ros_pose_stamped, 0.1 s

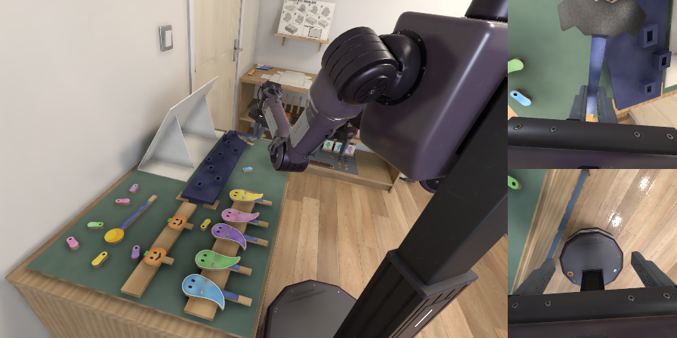R 374 -37 914, 0 0 -100, 0 -100 0, 110. L 606 165 882, 20 7 -98, 78 59 20, 13. Base. Camera -296 553 1383, 75 -33 -57, -33 -94 11
right_pose: {position: {x: 0.3742, y: -0.0373, z: 0.9144}, orientation: {x: 1.000, y: 0.000, z: -0.001, w: 0.001}}
right_gripper: {position: 0.1100}
left_pose: {position: {x: 0.6058, y: 0.1651, z: 0.8818}, orientation: {x: 0.445, y: 0.889, z: 0.077, w: 0.074}}
left_gripper: {position: 0.0130}
base: {forward: 0.0000, left: 0.0000, turn_left: 0.000}

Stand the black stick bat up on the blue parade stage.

right_pose: {position: {x: 0.3742, y: -0.0373, z: 0.9142}, orientation: {x: 1.000, y: 0.000, z: -0.001, w: 0.000}}
left_pose: {position: {x: 0.6108, y: 0.1728, z: 0.8941}, orientation: {x: 0.480, y: 0.868, z: 0.119, w: 0.044}}
left_gripper: {position: 0.0005}
base: {forward: 0.0001, left: 0.0001, turn_left: 0.000}
